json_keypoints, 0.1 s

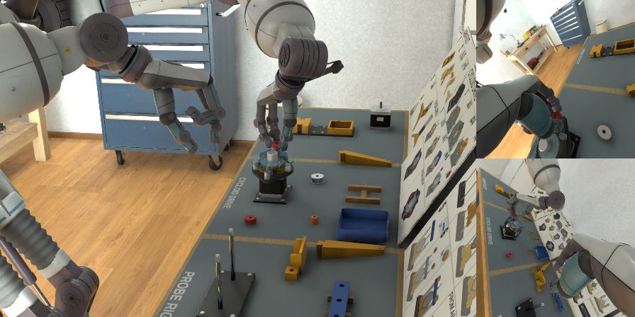R 616 -333 258, 32 -6 -95, 73 65 20, 11, tips 22 36 153, 23 81 155, 9 54 92. L 683 58 112, 0 -1 -100, 74 -67 0, 16, tips 22 -38 153, 34 -75 154, 9 -75 154. Base. Camera 950 -1467 691, -22 90 -37, 98 22 -4
{"right": {"points": [577.9, -325.1, 371.9, 604.4, -343.1, 255.2, 627.2, -322.6, 261.5], "thumb": [21.5, 35.6, 153.0], "index": [23.0, 80.6, 155.2], "middle": [8.7, 53.9, 92.4]}, "left": {"points": [684.0, 58.3, 231.5, 696.8, 45.6, 111.5, 670.0, 69.7, 111.5], "thumb": [22.3, -38.4, 152.8], "index": [33.8, -74.8, 154.2], "middle": [8.7, -74.8, 153.6]}, "base": [0.0, 0.0, 0.000]}

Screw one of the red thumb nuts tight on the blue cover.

{"right": {"points": [577.7, -325.1, 372.0, 604.1, -343.3, 255.2, 627.2, -322.5, 261.5], "thumb": [21.5, 34.9, 153.1], "index": [22.8, 80.5, 155.2], "middle": [7.9, 54.0, 92.7]}, "left": {"points": [684.2, 58.6, 233.0, 698.1, 46.9, 113.1, 671.3, 70.5, 113.0], "thumb": [22.7, -37.8, 152.9], "index": [33.8, -75.8, 154.2]}}
